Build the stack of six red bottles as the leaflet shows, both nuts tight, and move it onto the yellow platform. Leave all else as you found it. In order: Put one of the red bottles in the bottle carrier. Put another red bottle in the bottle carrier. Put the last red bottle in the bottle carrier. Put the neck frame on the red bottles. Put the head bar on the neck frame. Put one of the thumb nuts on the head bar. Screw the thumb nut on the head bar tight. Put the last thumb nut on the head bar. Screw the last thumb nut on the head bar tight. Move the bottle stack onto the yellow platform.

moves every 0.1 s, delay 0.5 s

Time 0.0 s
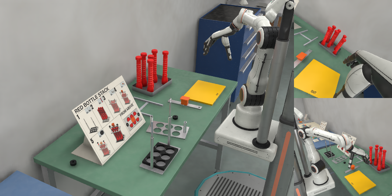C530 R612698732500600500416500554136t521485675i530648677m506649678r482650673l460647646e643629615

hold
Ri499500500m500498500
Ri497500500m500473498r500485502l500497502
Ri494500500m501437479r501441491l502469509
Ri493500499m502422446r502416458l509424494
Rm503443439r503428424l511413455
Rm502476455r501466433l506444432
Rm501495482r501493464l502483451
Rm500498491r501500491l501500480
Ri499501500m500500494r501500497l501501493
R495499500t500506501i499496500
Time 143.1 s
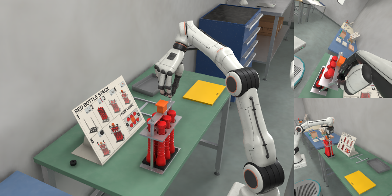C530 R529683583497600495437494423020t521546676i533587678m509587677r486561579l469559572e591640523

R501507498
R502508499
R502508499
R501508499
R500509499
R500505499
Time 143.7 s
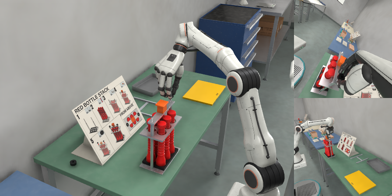C530 R529684583497600496437495423020t521546676i533587678m509587677r486561579l469559572e591639522

hold
hold
R500500498500507500500
R500501498500515500500
R501501498500523500500
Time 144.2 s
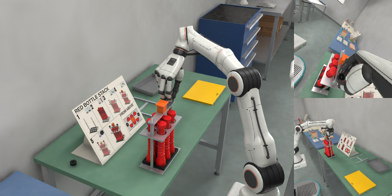C530 R529689583497600496437495423020t521546676i533586678m509587677r486561579l469559572e592639521

R501501498500529500500
R501501497501536501500
R501501497501541501500
R501501497501542501500
R501501497502541501500
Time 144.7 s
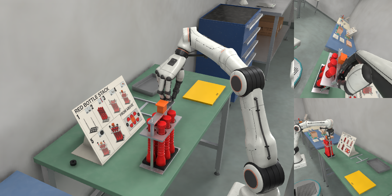C530 R529689583497600496426495433020t521545676i533586678m509587677r486561579l469559572e594637518

R501501497502537501500
R501501497502535501500
R500501498502532500500
R500501498502529500500
R500501498501527500500
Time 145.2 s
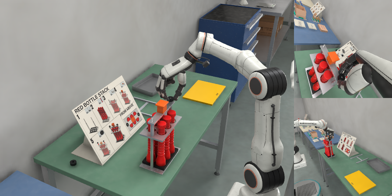C530 R529690582496600498401496490020t520545676i533586678m509587677r486561579l469559572e604628497

R500501498501526500500
R500501498501526500500
R500501497501525500500
R500501497500524499500
R500501498500526499500
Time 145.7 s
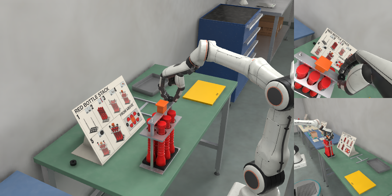C530 R529690582496600502417495555019t519546676i533586678m509588677r486561579l469559572e612627478

R500501498500528499500t506527491
R500501498500528499500
R500501498500532499500
R499502498500538499500
R499501499500542499500
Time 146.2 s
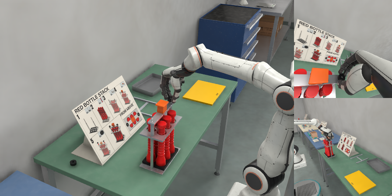C530 R529689582497600503447495585019t519546676i533586678m509588677r486561579l469559572e617627473

R499501499499543499500
R499501499499543498500
R499501499499543498500
R499501500498541499500
R500501500498538499500
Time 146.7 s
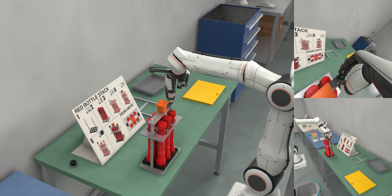C530 R529689582499600505512495599019t520547676i534587678m509588677r486561579l469559572e613627479

R500501499498534499500
R500501499499529499500
R501501499499521499500
R501501499499510500500
hold
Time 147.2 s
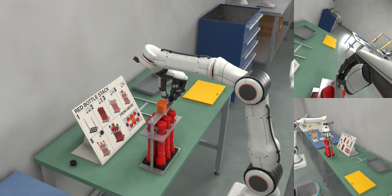C530 R529689582502600504579495562019t521546676i534587678m509588677r486561579l469559572e591630494

hold
R501500498499499500500t502522493i498487495m500489495
R502500498499497500500t500508498i499495499m500496499
R502500498499493500500t500499500i500501500m500501500
R501500498500489500500t499499500
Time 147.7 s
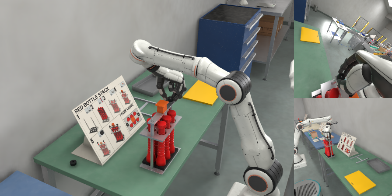C530 R529690582504600503596495528019t522546676i534587678m509587677r486561579l469559572e578636505

R501499499500481500500t499499500i499502500m500502500
R502498499500473500500t499498500i499502500m500503500
R502497499500465501500t499495500i500505500m500506500r500499501l500499501
R502495499500460501500t499491499i500508499m500510500r500498506l500498505
R502495499501457502500t499492500i500507500m500507501r500498505l501496506
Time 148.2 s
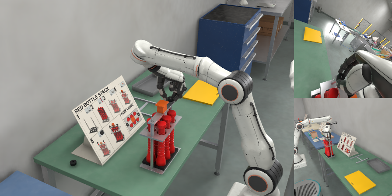C530 R529689582504600502593495536022t523544677i534588678m509588677r486561579l469559572e579635504

R502497499501457502500t499496500i500503500m500503501r500498510l501498508
R502498499500458502500l501499504
R501497499500458502500t500501500r500500505
R501497500501461502500r500500503l500500502
R502498500501464502500r500500503
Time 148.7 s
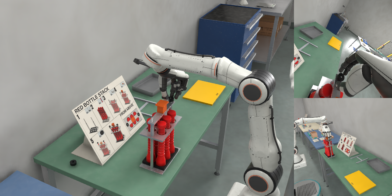C530 R529689582504600502557496582037t522537676i534596678m509596677r486559583l469558575e594629492

R502498500501468502500l500500502
R502498501501471502500l501500503
R502498501500473502500r500500501
R501498501500474502500
R501498501500474501500
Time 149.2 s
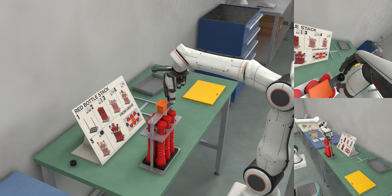C530 R529689582501600502483498599040t521535676i534597678m509597678r486558591l469556581e613627479

R501499501500474501500
R501499501500473501500
R501499501499472501500
R501499501499471501500
R501499501499469500500
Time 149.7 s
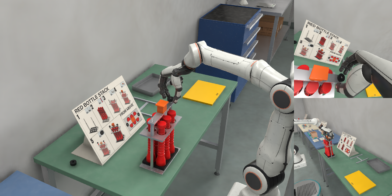C530 R529689582499600502435498576040t521535676i534597678m509597678r486557594l470556584e615627475

R501499501499466500500
R500499501499463500500
R500500500499461500500
R500500500499459499500
R501501501498458499500
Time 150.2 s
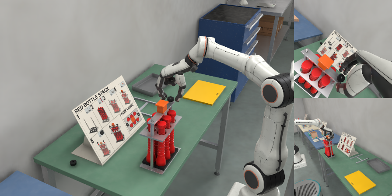C530 R529689582499600501405498532040t521535676i534597678m509597678r486557594l470556584e610627482

R501502500498460498500
R500503500498466498500
R499503500498474499500
R500502500499485499500
hold
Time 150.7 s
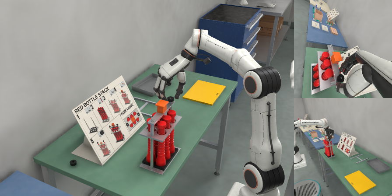C530 R529688582499600502408500460040t521535676i534597678m509597678r486557594l470556584e601630502

hold
hold
R501498499499502499500t500502500i500498500m500497500
R501498499499503500500t500507500i500493500m500492500
R501498499500503500500t500512500i500488500m500488500
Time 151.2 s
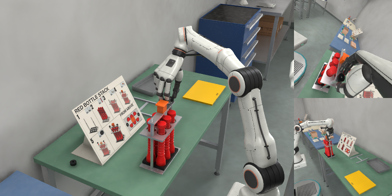C530 R529690583499600501437500422040t521535676i534597678m509597678r486557594l470556584e592637519

R501498500500504500500t500511500i500488500m500489500
R501499499500509500500t500498500i500495500m500494500
R501499499500515500500t500506498i499498499m500497498
R501499499501522500500t502519495i498493498m500492496r500500497l500500497
R502499499501530501500t504531491i498489496m500488494r500500496
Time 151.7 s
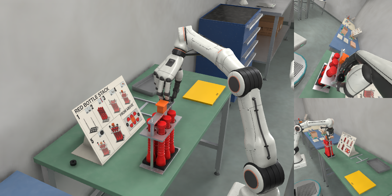C530 R529690582500600500435500424032t522539677i534593678m509592678r486557594l470556584e592637519

R502499498501536501500t504533489i498486495m499485493r500500496l501501496
R501499498501540501500t504533489i498485495m499484493r500500496l501501496
R501499498502541501500r500500496
R501498499502539501500r500500496l500501497
R501498499502537501500r500501496l500501497
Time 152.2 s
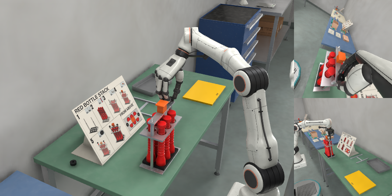C530 R529690583501600499416501446022t521542677i533586678m509586678r486557592l470556583e595634514

R501499498502535501500
R501499498502532500500r500501496l500501497
R501499499502530500500
R501499499502528500500t505532489m499483493r499501496l500501497
R501499498502528499500
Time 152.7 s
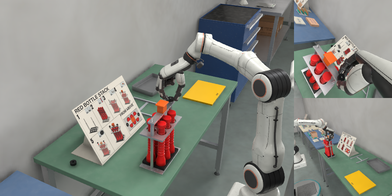C530 R529690583501600498400501509021t520543677i534585678m509586678r486557587l470557578e605628492

R501499498501527499500
R501499499501527499500r500502499
R501500499501528499500
R501500498500529499500
R501499498500531499500
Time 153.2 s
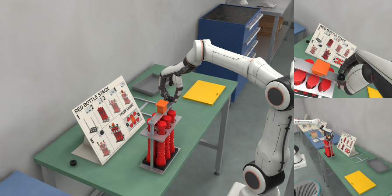C530 R529690583500600499427501568021t521544677i534585678m509587678r486559581l469559573e612627478

R500500499500534499500
R500500499500538499500
R500500499500540498500
R500500499499542498500
R500500499499541498500
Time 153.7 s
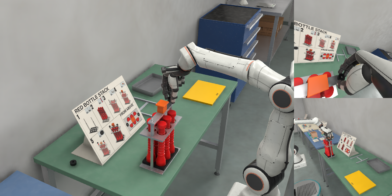C530 R529690582499600499472501596020t521544677i534586678m508587678r486560580l469559573e615627476

R501500499499541498500
R501500499499542498500
R501500500498541499500
R500500500498535499500
R501500499498528499500
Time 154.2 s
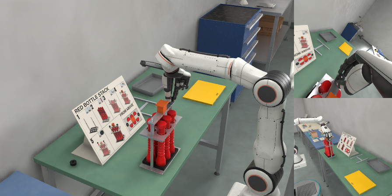C530 R529690582498600501544500590020t522544677i534586678m508587678r486560580l469559573e604627486

R501500499499517499500
R501500499499507500500i497484494r499501499
hold
R501499499499500500500t503528490i497486495m500485493
Rt503531489i496485494m500483492
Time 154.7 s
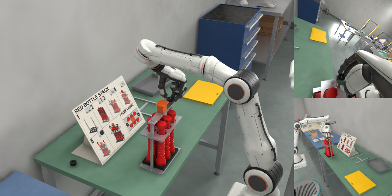C530 R529690583500600501592500538020t522544677i534586678m508586678r486560580l469559573e584633501

Rt503528490i497486495m499485493
R500499499500499500500t501513497i499494498m499493497
R501499499500497500500t500499500i501500500m499500500l500500501
R501499498500494500500i500501500m500501500l500500501
R501500499500491500500t500498500i500501500m500502500l501500500
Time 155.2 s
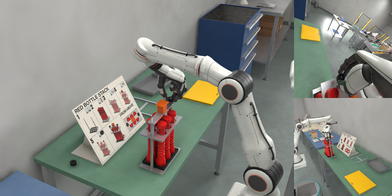C530 R529690582500600500596500528020t522544677i534585678m509586678r485561579l469559572e580636505

R500499499500484500500t499498500i500501500m500502500l501500500
R501497499500475500500t499497500i500503500m500504500
R501496499500467501500t499492499i500510499m500510499r500498506l501498505
R501495499501461501500t500495499i499511499m500508499r500498505l500499505
R501496499501458501500t500497500i499506500r500497509l502496506
